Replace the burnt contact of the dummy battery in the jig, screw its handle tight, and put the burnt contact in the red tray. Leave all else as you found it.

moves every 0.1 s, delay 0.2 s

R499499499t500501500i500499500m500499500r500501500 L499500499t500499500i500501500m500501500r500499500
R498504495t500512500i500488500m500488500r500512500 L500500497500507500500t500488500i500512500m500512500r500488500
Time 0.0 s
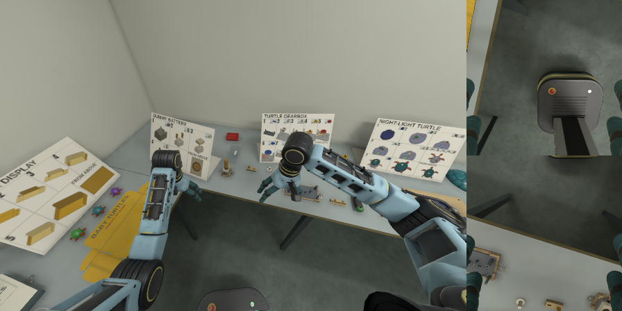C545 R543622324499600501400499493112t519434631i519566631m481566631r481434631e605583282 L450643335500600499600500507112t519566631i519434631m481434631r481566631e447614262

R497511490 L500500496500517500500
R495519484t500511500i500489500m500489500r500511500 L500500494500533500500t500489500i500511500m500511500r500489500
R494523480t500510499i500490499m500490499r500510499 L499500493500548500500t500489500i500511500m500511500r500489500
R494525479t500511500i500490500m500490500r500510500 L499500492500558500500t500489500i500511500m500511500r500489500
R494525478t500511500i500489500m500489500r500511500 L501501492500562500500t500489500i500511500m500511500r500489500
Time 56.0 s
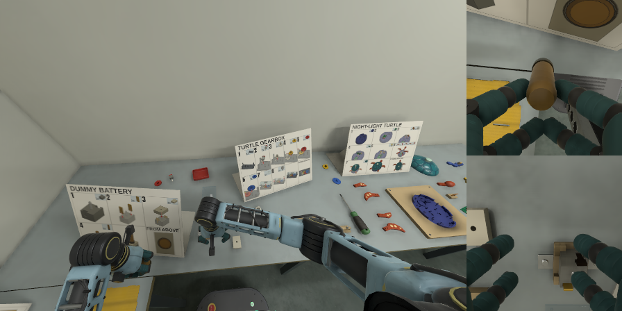C545 R480665303500600501400500492049t519467631i519532631m481532631r481468631e553606283 L426652276500600500599500517016t518514631i519482631m481494627r481505628e433613201

R490510500
R498508500
hold
hold
hold
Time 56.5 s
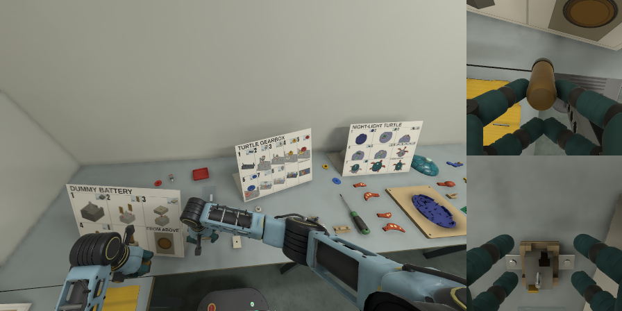C545 R473668303500600501400500492049t519467631i519532631m481532631r481468631e546605282 L426652276500600500599500517016t518514631i519482631m481494627r481505628e433613201

hold
R501500499t500512499i500488500m500488500r500512500
R501503498500500501500t500512499
R501505498t500512500i500488500m500488500r500512500
R501506499t500502500i500497500m500498500r500502500
R501505499t500506499i500491498m500492498r500508498
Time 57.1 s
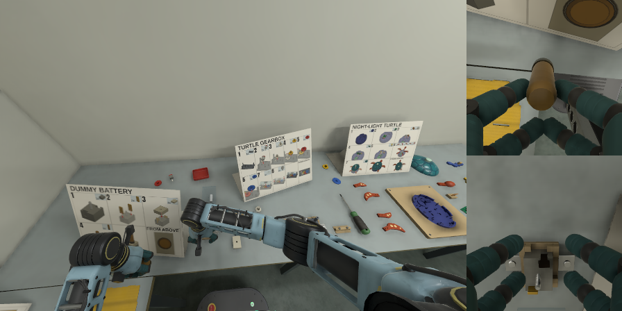C545 R473669303499600501400499492027t519479631i519522631m481522631r481478631e547606282 L426652276500600500599500517016t518514631i519482631m481494627r481505628e433613201

R501505499t500502500i500497500m500498500r500502500
R501505499t500507498i500490497m500490497r500510497
R501505499t500500501i500499500m500499500r500501500
R501505499t500505499i500492498m500492498r500508498
R501504499t500498501i500504502m500503502r500497502
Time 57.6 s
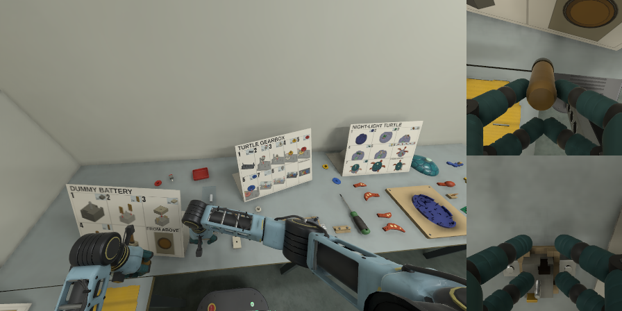C545 R473672303499600501400499492014t519484630i519514629m481515629r481486629e546606281 L426652276500600500599500517016t518514631i519482631m481494627r481505628e433613201

R501503499
Rr500495502
R501501499
R501501499
hold
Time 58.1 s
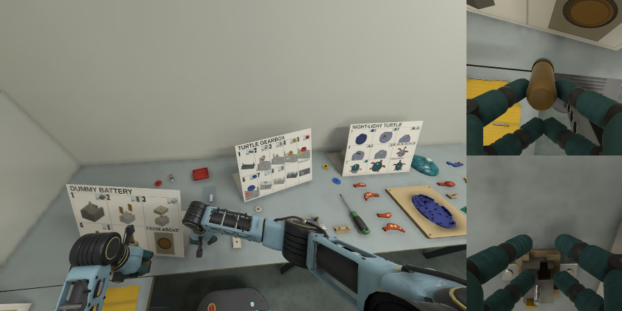C545 R473673303499600501400499492019t519483631i519517631m481517631r481483631e546606281 L426652276500600500599500517016t518514631i519482631m481494627r481505628e433613201

R500501499
R500501500
R501502499
hold
R501502499
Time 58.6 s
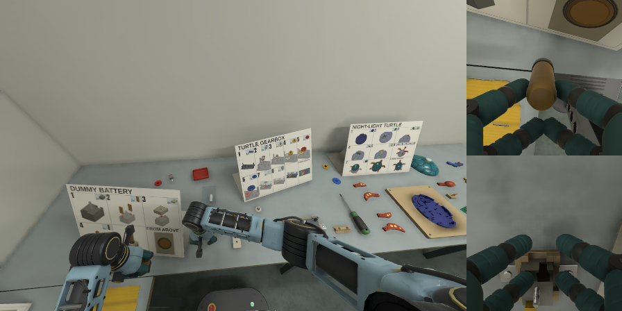C545 R473674303499600501400499492019t519482631i519518631m481518631r481483631e545606281 L426652276500600500599500517016t518514631i519482631m481494627r481505628e433613201

R501499499
hold
Rr500498501
Rr500499500
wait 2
Rt500504500i500495500m500495500r500505500
hold
Rt500504500i500495500m500495500
Rt500504500i500495500m500495500r500505500
Rt500501500i500499500m500499500r500501500
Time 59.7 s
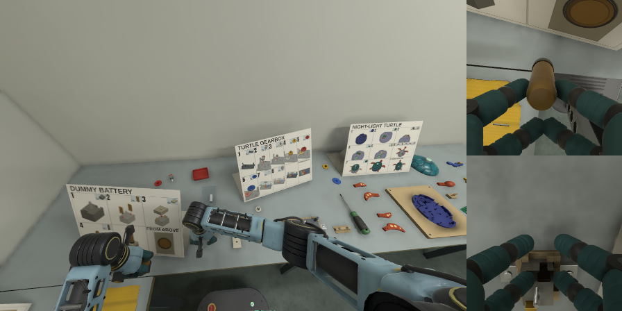C545 R473674303499600501400499492012t519486631i519514631m481514631r481485631e546606281 L426652276500600500599500517016t518514631i519482631m481494627r481505628e433613201

Rt500502499i500495498m500495498r500505498
Rt500503499i500493497m500492497r500508497
Rt500505499i500492497m500491497r500509497
Rt500504499m500491497
Rt500502499
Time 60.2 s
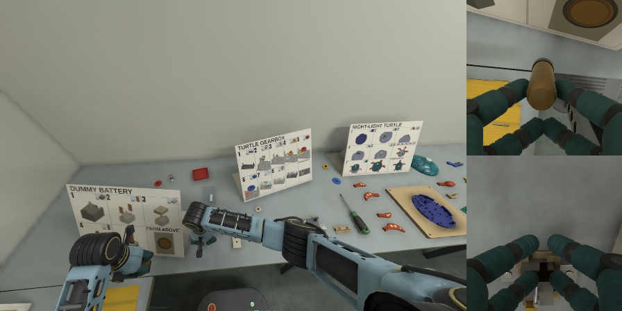C545 R473674303499600501400499492002t519489630i519508629m481512631r481487631e546606281 L426652276500600500599500517016t518514631i519482631m481494627r481505628e433613201

Rr500508497
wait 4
R501499499
R501497499
R501496499
R501494500
